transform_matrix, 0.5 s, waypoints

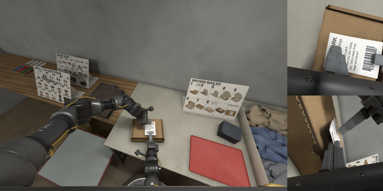R 426 -48 885, 98 -2 -20, 20 0 98, 0. L 517 -45 892, 2 -50 -86, -100 2 -4, 0. Base. Head 0 48. Camera 129 0 1619, 67 0 -74, 0 -100 0
right matrix: 0.016 0.205 0.979 0.426 1.000 -0.005 -0.015 -0.048 0.002 0.979 -0.205 0.885; gripper: 0.000
left matrix: -0.032 -0.999 0.022 0.517 -0.864 0.017 -0.503 -0.045 0.502 -0.036 -0.864 0.892; gripper: 0.000
base: 0.000 0.000 0.000
head: 0.000 0.837

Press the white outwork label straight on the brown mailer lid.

right matrix: 0.022 0.207 0.978 0.426 1.000 -0.008 -0.020 -0.047 0.004 0.978 -0.207 0.885; gripper: 0.014
left matrix: -0.032 -0.999 0.027 0.517 -0.861 0.013 -0.508 -0.045 0.507 -0.040 -0.861 0.881; gripper: 0.004
base: 0.000 0.000 -0.001
